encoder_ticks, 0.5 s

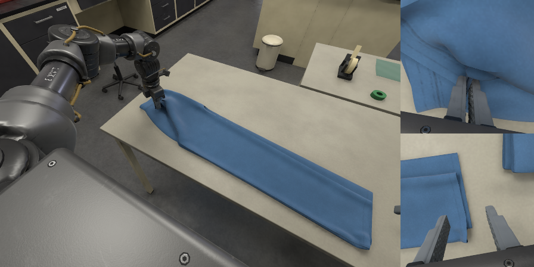R joints 110 55 -120 123 -66 -12 -25, 485 -363 141, 26 -1 -97, 0 -100 1, 50. L joints 86 48 -110 59 -69 9 -100, 566 528 28, 0 0 -100, -39 -92 0, 6. Torso joints 737. Base. Head 30 52. Camera 116 37 626, 53 31 -79, 50 -87 0
3296,2672,680,3443,1294,1916,1759,50,3022,2597,801,2720,1268,2151,910,6,737,0,0,2048,2389,2639

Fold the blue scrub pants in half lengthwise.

3296,2672,680,3443,1294,1916,1759,50,3070,2601,759,2693,1252,2191,741,5,737,0,0,2048,2389,2639
